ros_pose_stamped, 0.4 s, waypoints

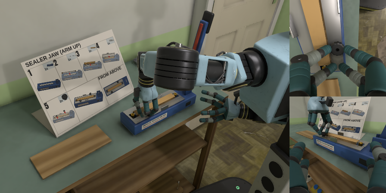R 205 196 92, 56 83 -2, 83 -56 1, 112, tips 19 -66 131, 19 66 131, -19 66 131, -19 -66 131. L 260 424 88, 0 0 -100, -99 -15 0, 20, tips 19 17 131, 19 -18 131, -19 -9 128, -19 10 128. Base. Camera -430 750 757, 71 -33 -62, -39 -92 4
right_pose: {position: {x: 0.2054, y: 0.1959, z: 0.0925}, orientation: {x: -0.628, y: -0.337, z: -0.620, w: 0.328}}
right_gripper: {position: 0.1117}
right_thumb: {thumb_x: 0.0186, thumb_y: -0.0659, thumb_z: 0.1311}
right_index: {index_x: 0.0186, index_y: 0.0657, index_z: 0.1312}
right_middle: {middle_x: -0.0186, middle_y: 0.0657, middle_z: 0.1312}
right_ring: {ring_x: -0.0186, ring_y: -0.0658, ring_z: 0.1312}
left_pose: {position: {x: 0.2602, y: 0.4244, z: 0.0875}, orientation: {x: -0.758, y: 0.652, z: 0.002, w: 0.000}}
left_gripper: {position: 0.0196}
left_thumb: {thumb_x: 0.0185, thumb_y: 0.0173, thumb_z: 0.1311}
left_index: {index_x: 0.0186, index_y: -0.0185, index_z: 0.1314}
left_middle: {middle_x: -0.0186, middle_y: -0.0087, middle_z: 0.1280}
left_ring: {ring_x: -0.0186, ring_y: 0.0095, ring_z: 0.1282}
base: {forward: 0.0000, left: 0.0000, turn_left: 0.000}

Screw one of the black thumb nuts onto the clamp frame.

right_pose: {position: {x: 0.2053, y: 0.1957, z: 0.0926}, orientation: {x: -0.627, y: -0.338, z: -0.620, w: 0.328}}
right_thumb: {thumb_x: 0.0186, thumb_y: -0.0658, thumb_z: 0.1312}
right_ring: {ring_x: -0.0186, ring_y: -0.0657, ring_z: 0.1312}
left_pose: {position: {x: 0.2601, y: 0.4241, z: 0.0879}, orientation: {x: -0.758, y: 0.652, z: 0.002, w: 0.000}}
left_gripper: {position: 0.0352}
left_thumb: {thumb_x: 0.0185, thumb_y: 0.0249, thumb_z: 0.1311}
left_index: {index_x: 0.0186, index_y: -0.0269, index_z: 0.1307}
left_middle: {middle_x: -0.0186, middle_y: -0.0199, middle_z: 0.1295}
left_ring: {ring_x: -0.0186, ring_y: 0.0201, ring_z: 0.1296}
base: {forward: -0.0001, left: 0.0000, turn_left: 0.000}
